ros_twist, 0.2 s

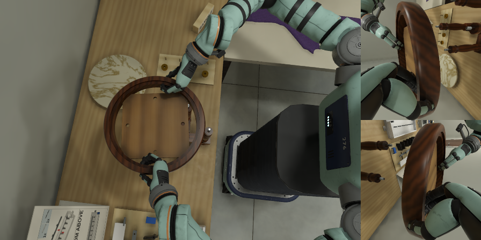R 584 -100 1134, 66 -7 -75, 10 99 0, 17, tips 13 26 103, 18 54 105, 3 56 105. L 613 155 1133, 66 -7 -75, 11 99 0, 16, tips 13 -25 104, 16 -54 105, 5 -54 106. Base. Camera 525 193 1841, 1 -25 -97, -99 -11 2

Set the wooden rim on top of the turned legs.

right_twist: {linear: {x: -0.023, y: -0.003, z: 0.011}, angular: {x: 0.00, y: -0.01, z: 0.00}}
right_gripper: {position: 0.002}
right_thumb: {thumb_x: 0.000, thumb_y: 0.000, thumb_z: 0.000}
right_index: {index_x: 0.000, index_y: 0.000, index_z: 0.000}
right_middle: {middle_x: 0.000, middle_y: 0.000, middle_z: 0.000}
left_twist: {linear: {x: -0.023, y: -0.003, z: 0.013}, angular: {x: 0.00, y: -0.01, z: 0.00}}
left_gripper: {position: 0.001}
left_thumb: {thumb_x: 0.000, thumb_y: 0.000, thumb_z: 0.000}
left_index: {index_x: 0.000, index_y: 0.000, index_z: 0.000}
left_middle: {middle_x: 0.000, middle_y: 0.000, middle_z: 0.000}
cmd_vel: {linear: {x: 0.000, y: 0.000}, angular: {z: 0.00}}
